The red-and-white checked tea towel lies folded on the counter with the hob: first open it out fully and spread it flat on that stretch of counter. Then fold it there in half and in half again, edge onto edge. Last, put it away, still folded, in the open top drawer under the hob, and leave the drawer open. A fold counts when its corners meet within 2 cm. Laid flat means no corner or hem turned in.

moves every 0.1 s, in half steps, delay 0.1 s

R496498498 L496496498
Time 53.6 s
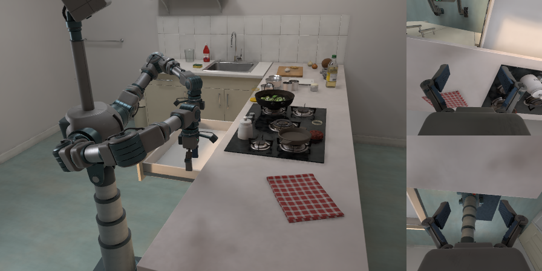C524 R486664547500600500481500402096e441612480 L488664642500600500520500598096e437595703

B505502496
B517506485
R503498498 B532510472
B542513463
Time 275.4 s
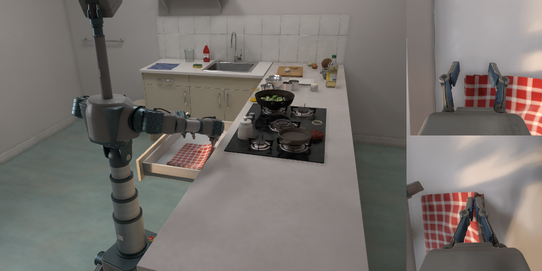C524 R510744757491582556590531469002e509670651 L470745784516586548594501466061e389677726

hold
L488506491501500502481
L480518483502500503469
L480520483
L485518486500500503500
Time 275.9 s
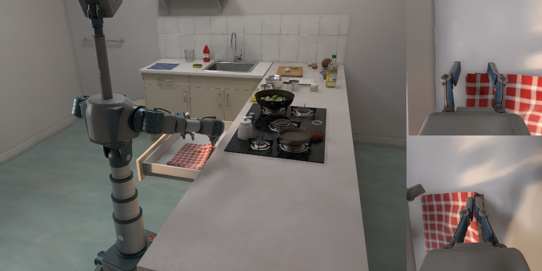C524 R510744757491582556590531469002e509670651 L468748782515586549594502466041e386680727

L490512490
L494508492
L495504496
L494506499
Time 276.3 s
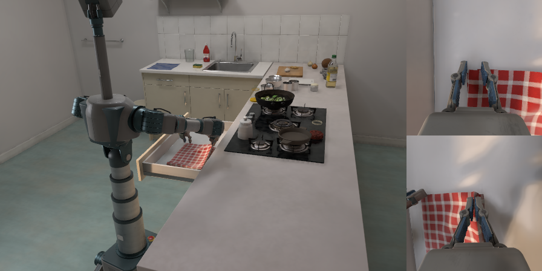C524 R510744757491582556590531469002e509670651 L466751780514586548594504466029e386681726

L496506498
L498506497
L496506498
hold
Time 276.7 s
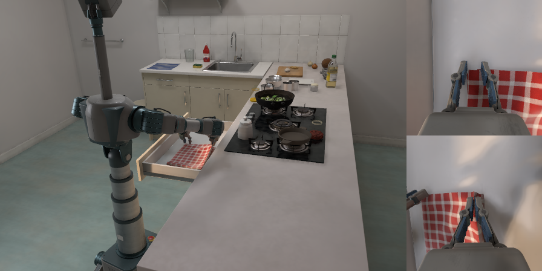C524 R510744757491582557590531469002e509670651 L467752780515586548594503466029e387681726

hold
L490504500
L486504501
L482506503
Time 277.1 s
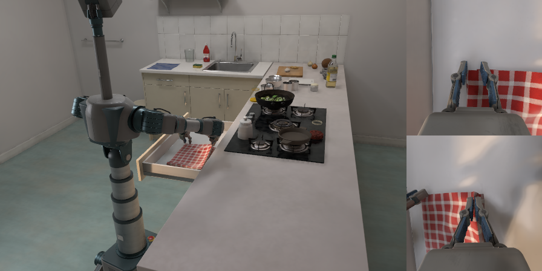C524 R510744757491582557590531469002e509670651 L466751780515586548594503466030e386681726

L482506503
L481506504
L482506503
hold
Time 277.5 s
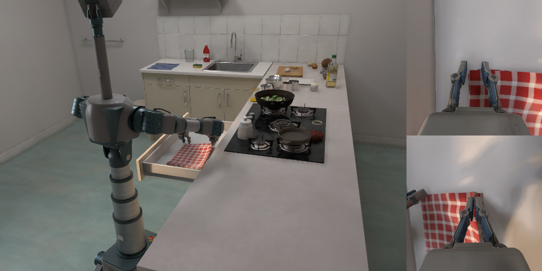C524 R510744757491582557590531469003e509670651 L464752781515586548594502466030e383682728

hold
hold
L485506503
L484504505
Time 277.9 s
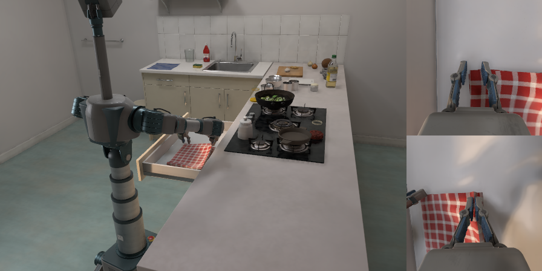C524 R510744757491582557590531469003e509670651 L464752781516586548594502466030e383682728

L482504506
L482504506
hold
hold
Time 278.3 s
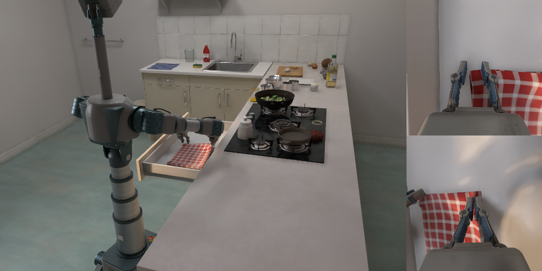C524 R509744757491582557590532469003e509670651 L463751782516586548594502466031e381682729

hold
L496486505501498502507
L507468510501498502529
L524458509499500498500
L532464504498500497500
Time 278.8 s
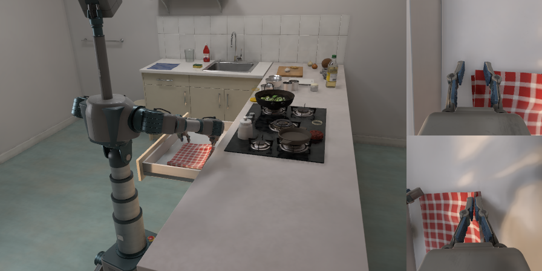C524 R510744757491582556590531469002e509670651 L465747784515586548594502467060e384679729

L520478500
L505490496500500497500
hold
hold
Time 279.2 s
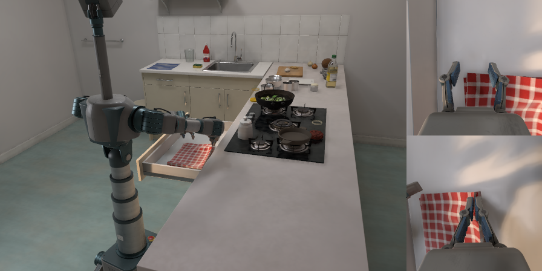C524 R510744757491582556590531469002e509670651 L469745784517586547594500467060e387677728

hold
hold
L499496496500500500480
L511506482
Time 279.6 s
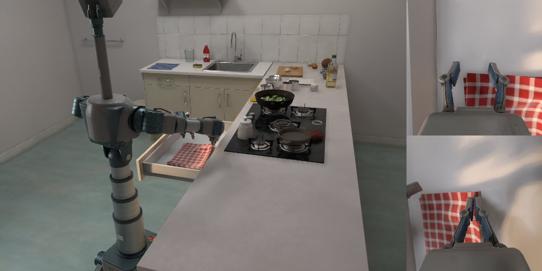C524 R510744757491582556590531469002e509670651 L469745784517586547594500467060e387677727

L524516468500500500468
L524520468
L517516475
L507512482
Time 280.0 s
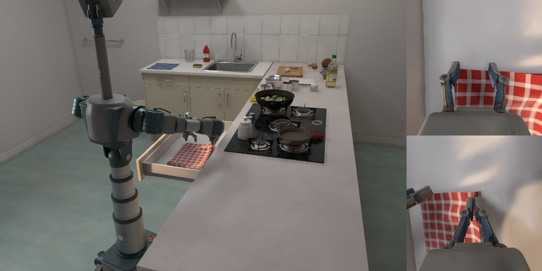C524 R510744757491582556590531469002e509670651 L474750778516587547594500467050e394678721

L500510490
L495508496
L495506496500500500493
L496502495
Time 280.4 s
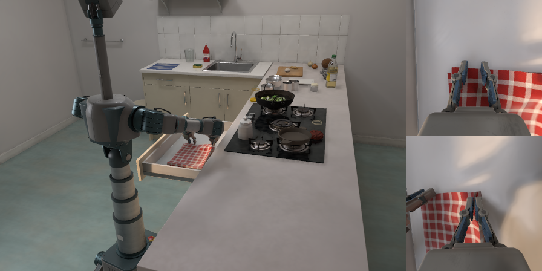C524 R510744757491582557590531469002e509670651 L475751777517586547594500467022e397678718

L498502494500500500492
L501502494
L499502496500500500493
L500502493
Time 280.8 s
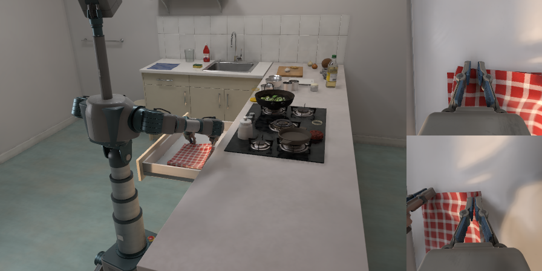C524 R510744757491582557590531469002e509670651 L477752777517586548594500467009e401677715

L497502492
L497502492
L495502494
hold
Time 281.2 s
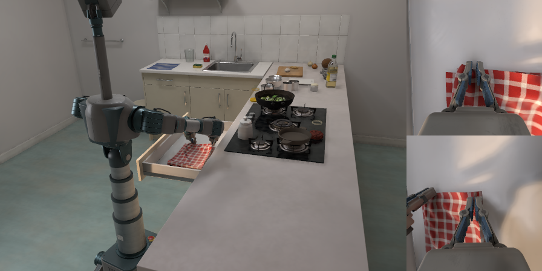C524 R510744757491582557590531469002e509670651 L478752777517586548594500466008e405675711

L492500493e511498487
Le509498488
hold
hold
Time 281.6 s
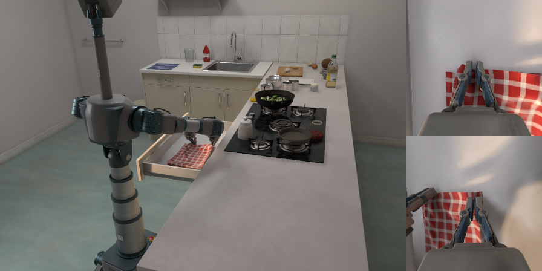C524 R510744757491582557590531469002e509670651 L478752777517586548594500467008e407674709

hold
L492500493500500500506
L494500492
hold
hold
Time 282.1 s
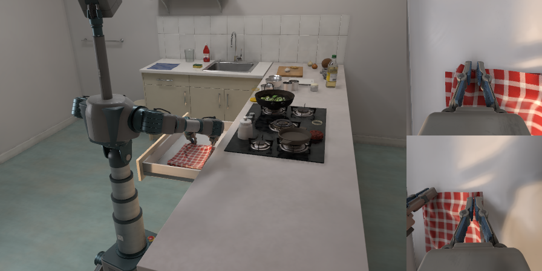C524 R510744757491582557590531469002e509670651 L478752777517586548594500467014e407674709

L490500493
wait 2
L494500492503500498504e475518526
L493504488506500495511e453530547
L492504489506500495500e462524533
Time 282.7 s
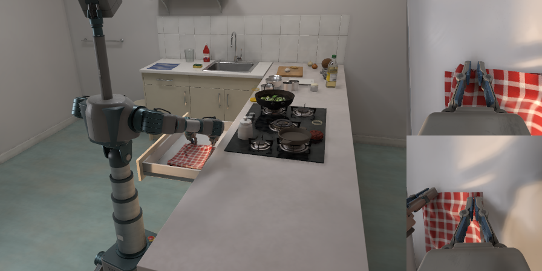C524 R510744757491582557590531469002e509670651 L479752776518584551594500467014e402677714

L495504489506500495518
L499504488
L500504490500500500500
L498504494
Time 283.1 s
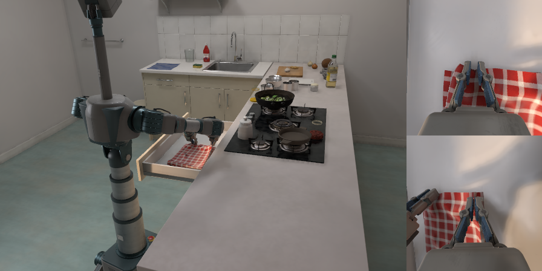C524 R510744757491582557590531469002e509670651 L479752775519582554594500467029e400678715

L493498498498500501505
L487482502
L477468512499500498511
L463468520
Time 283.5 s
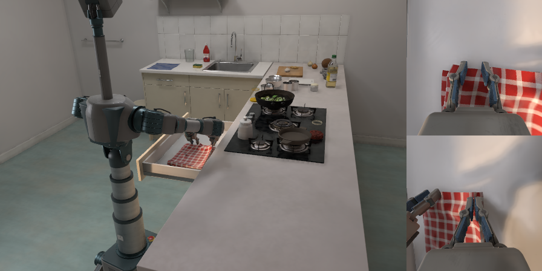C524 R510744757491582556590531469002e509670651 L478749776519582553594500467042e396678720

L451478524500500500513
L446488525
L451492524
L468494514
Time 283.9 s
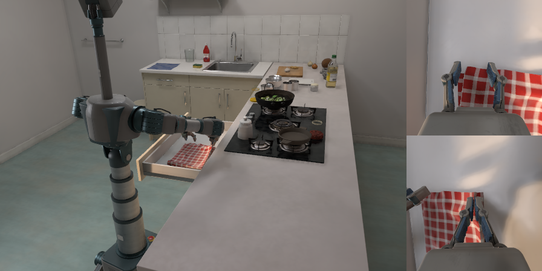C524 R510744757491582556590531469002e509670651 L469747781519582554594500467055e384678730

hold
hold
hold
L492502493502488499494
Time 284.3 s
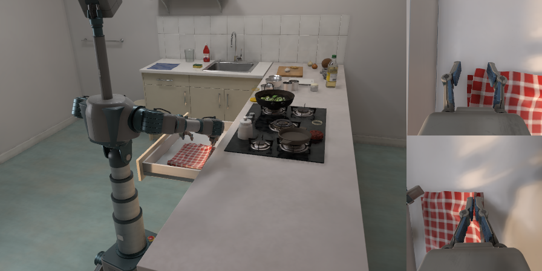C524 R510744757491582556590531469002e509670651 L467746782519582553594500467055e383678730

L489508488500476497487
L490510483500472497500
L489508485500470497493e532496479
L489510485500470497500e535494477
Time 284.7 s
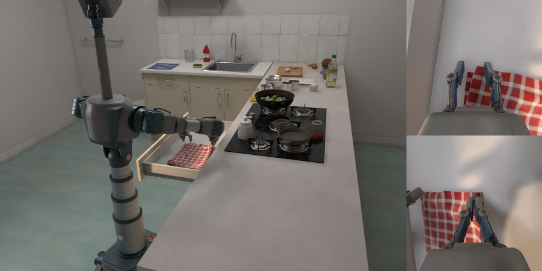C524 R510744757491582556590531469002e509670651 L466749780511582556599498483039e386679727

L489506488503474498500e533496478
L492504489502484499500e523498483
hold
hold
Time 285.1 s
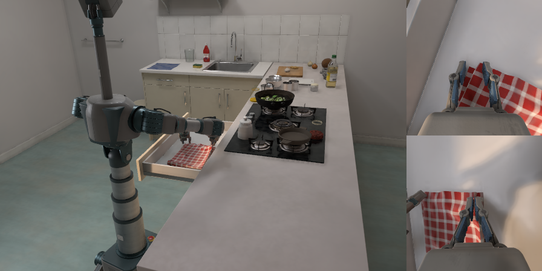C524 R510744757491582557590531469002e509670651 L464751778503581558600497499035e390678725

hold
L500496500
L502498503
L501502502
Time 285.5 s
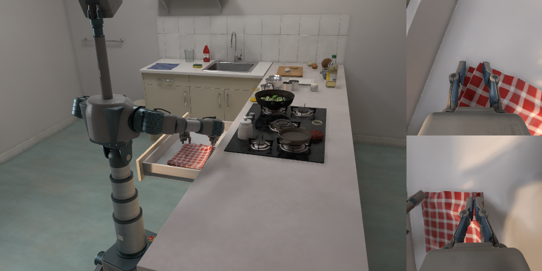C524 R510744757491582556590531469002e509670651 L465751778503581558600497498035e391678724

L497506500
L496506498
L496506498
hold
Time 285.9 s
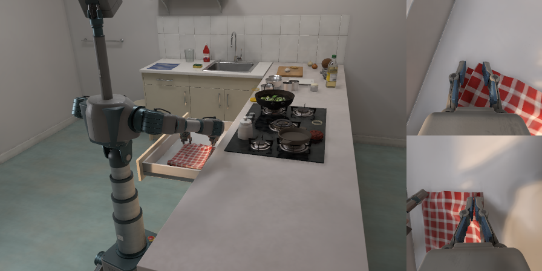C524 R510744757491582557590531469002e509670651 L466752779503581558600497498035e392678723

hold
R494500502 L492506499498498501495
R491500502497500500500 L490506500498494501490
R487500502 L488506501498492501500
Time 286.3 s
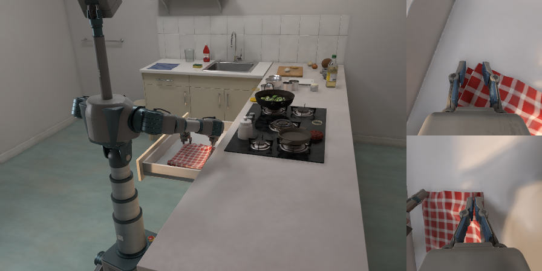C524 R509744757491582556590531469002e509670651 L465752779503581558600497499032e393678722

R488500504 L487506502498490501493
R485500503 L484506502498486501500
R485498503 L484506502500482503493
R490498503 L484506502500478503500
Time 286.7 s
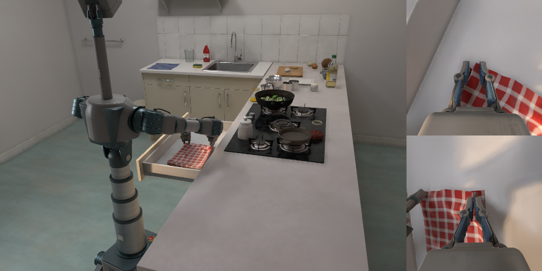C524 R507745758491583556590531468002e508671652 L465752779497581558599497510015e397678719

L483506497498480501500e564492428
R497500500 L482506496500488500500e540498453
R496498501 Le516500481
L482506496500498503500
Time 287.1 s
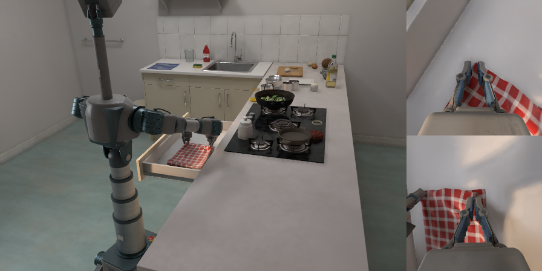C524 R506745758491583556590531468002e507671653 L465752780492581558598496518014e405676710

hold
hold
L485506496
hold
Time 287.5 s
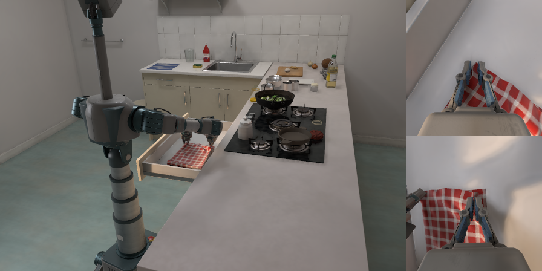C524 R506745758491583556590531468002e507671653 L464752780492581558598496518014e406676709

R500500497
R506506498
R509512496
R509512496500500497500
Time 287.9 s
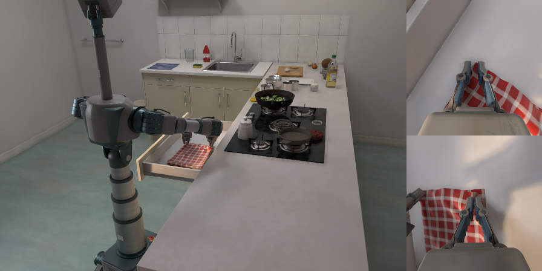C524 R508747758491583556590531468002e507672653 L464752780492581558598497519014e406676709

R509508496499500496515
R511502495498500494500
R514496495498500494520
R514494495497500492500
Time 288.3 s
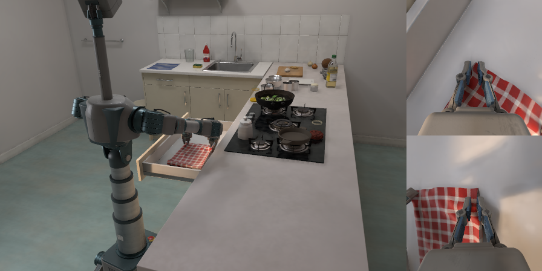C524 R510748757494583555591528468020e507672652 L464752780492581558598497519014e406676709

R512494496496500491500
R514490495496500491500
R511482495498500491504
R505466496498500491500
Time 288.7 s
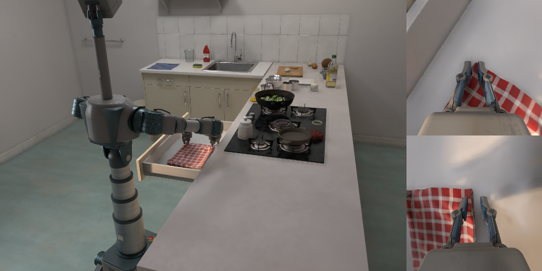C524 R514747755499585553592521468028e509670652 L464752780492581558598497519014e406676709

R490454503496500491500
R473442510496500491500
R468450511497500492500
R482474506
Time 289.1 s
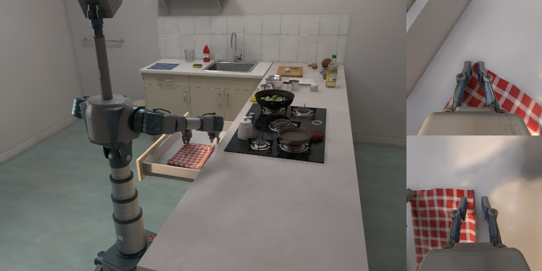C524 R511737757505586552593514467030e510663653 L464752780492581558598497519014e406676709

hold
hold
hold
hold
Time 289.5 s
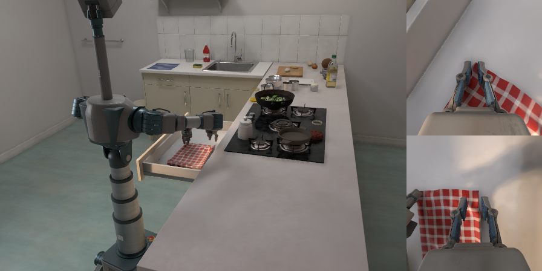C524 R510736757505586551594513467030e510662653 L464752780492581558598497519014e406676709

hold
R498500501
hold
R497500502
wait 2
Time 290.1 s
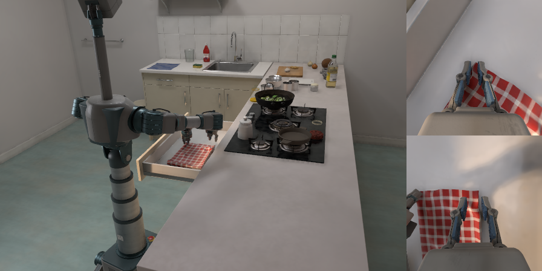C524 R510736757505586551594514467030e510663654 L464752780492581558598497519014e406676709

L483504497500510503506e451514551
L479504495498520504500e419518582
L474502495496524505511
L477502492496524505500
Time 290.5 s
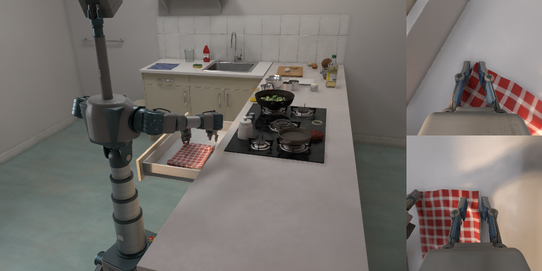C524 R510736757505586551594514467030e510663654 L462752779497581559600499507025e393678722

L481498491499520506500
L488488494499512506500
L496478498500508503511
L505476504497516500500
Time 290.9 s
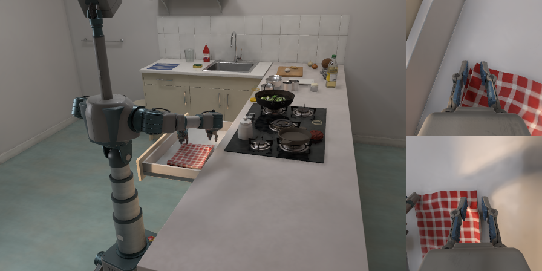C524 R510736757505586551594513467030e510662653 L461750779501581559600501497027e387678728

L509480508497524500515
L512482509499530498500
L513484508499530498516
L513486511498530497500
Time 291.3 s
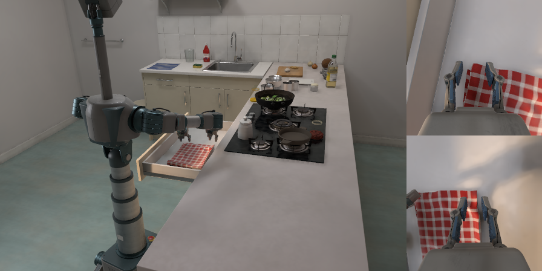C524 R510736757505586551594514467030e510662653 L463747780512582557598501479050e383676732

L512486509498528497500
L505490504499518498500
L500492500
hold
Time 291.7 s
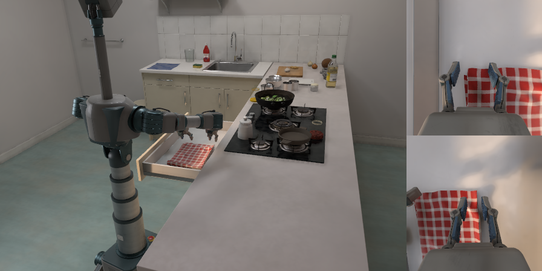C524 R510736757505586551594514467030e510662653 L466745782521582553593500463060e380675734

hold
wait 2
L494498499
L494500499
hold
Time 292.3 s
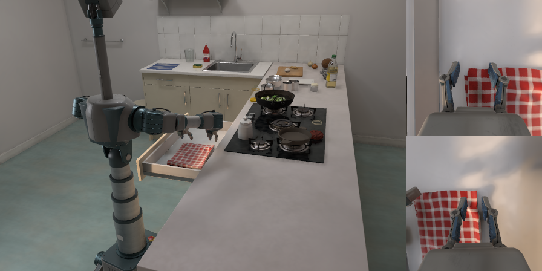C524 R510736757505586551594514467030e510662653 L466746782521582553593500463060e380675734

hold
R500498500499500498488 L500496497500500500479
R512508503498500491500 L512502486503500498500
R528522507495500484479 L523508478506500498466
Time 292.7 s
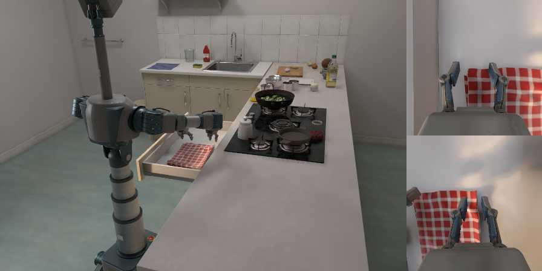C524 R511737758508586550594511467019e509663654 L467746781522582553593499463051e381675733

R532534506494500482500 L524512475508500497500
R528538507494500485492 L520512480506500498500
R520540503 L511514487
R512540499499500496500 L502512493
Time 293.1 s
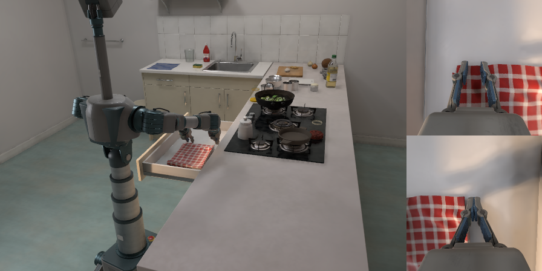C524 R518746760516587547595501467000e504667660 L472749777522579556593500463026e386677728

R505524496 L499508496
R498506497
hold
hold
hold
